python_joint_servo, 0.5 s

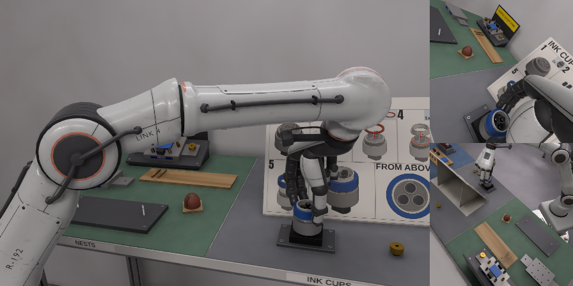R joints 38 29 63 4 104 -124, 622 -268 964, 1 -2 -100, 63 78 -1, 63, tips 21 24 177, 33 109 179, 9 108 178, -14 57 94, -31 55 84. Torso joints 326. Camera -6 -560 1350, 72 62 -33, 64 -77 -6
arm.servo_j([0.657, 0.511, 1.101, 0.069, 1.813, -2.158])
arm.gripper.move(0.063)
arm.move_thumb(0.021, 0.024, 0.177)
arm.move_index(0.033, 0.109, 0.179)
arm.move_middle(0.009, 0.108, 0.178)
arm.move_ring(-0.014, 0.057, 0.094)
arm.move_little(-0.031, 0.055, 0.084)
torso.move(0.326)

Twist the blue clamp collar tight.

arm.servo_j([0.649, 0.629, 0.923, -0.063, 2.067, -2.390])
arm.move_little(-0.030, 0.056, 0.084)
